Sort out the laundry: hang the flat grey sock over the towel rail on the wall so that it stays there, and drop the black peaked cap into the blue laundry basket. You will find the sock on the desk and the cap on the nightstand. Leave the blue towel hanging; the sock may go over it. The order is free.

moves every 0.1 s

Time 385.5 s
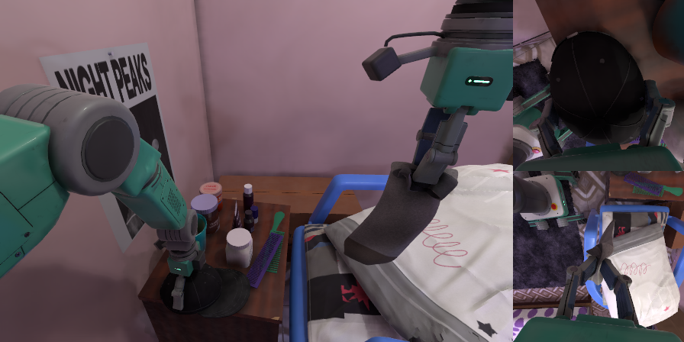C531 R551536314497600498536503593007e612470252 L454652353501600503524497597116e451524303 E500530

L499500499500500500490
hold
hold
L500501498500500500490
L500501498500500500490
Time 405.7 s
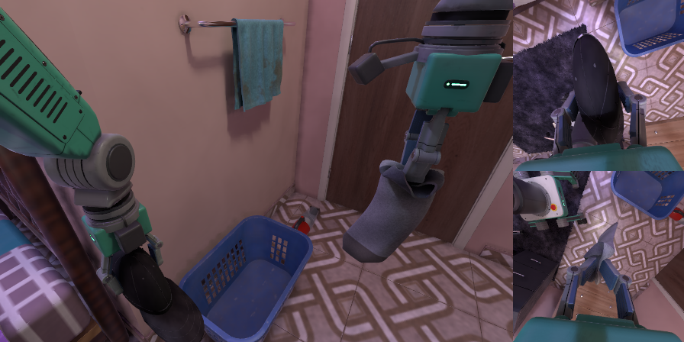C531 R549537316497600498537503593007e605471256 L447590320502600502565497576058e435468268 E500530

B525449546
B527445549
B529442551
B531439553
B533437556
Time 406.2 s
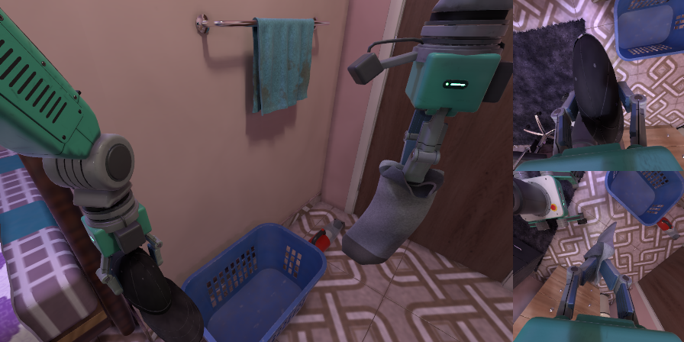C531 R549537316497600498537503593007e606471259 L447590320502600502565497576058e437468268 E500530

B534435558
B535433560
R498500499500499500500 B535431561
R498498501 B536431566
L497499501 B537431565
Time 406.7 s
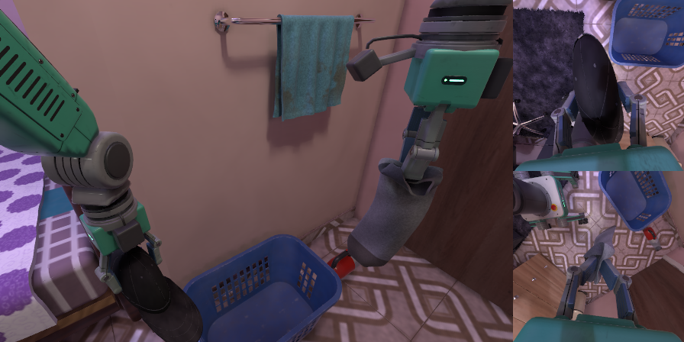C531 R548536317497600497537504593007e603470254 L446590320502600502565497576058e434467267 E500530

B537431562
B535430560
B534431559
B534433559
B534435558
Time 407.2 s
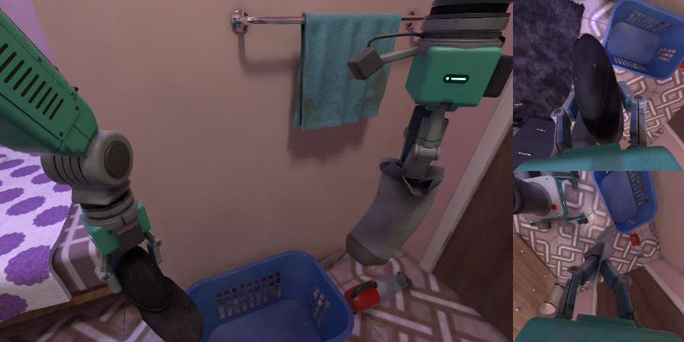C531 R548536317497600497536504593007e602470255 L446589320502600502565497576058e433467267 E500530

B533437556
B530441551
B529443549
B528444548
B526448546
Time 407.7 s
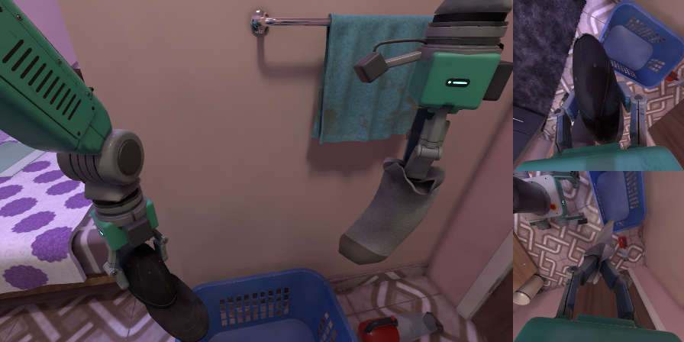C530 R551536319497600497537504593007e608471259 L449590323502600502565498576058e439468271 E500530

B523453542
B520458538
B518463534
B516468529
B514472525
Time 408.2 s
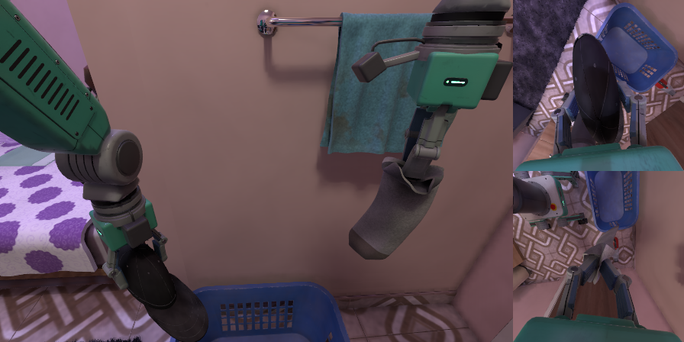C530 R551536319497600497536504593007e609471263 L449589323502600502565497576058e440468272 E500530

B511476520
B508481516
B506487511
B503494506
hold
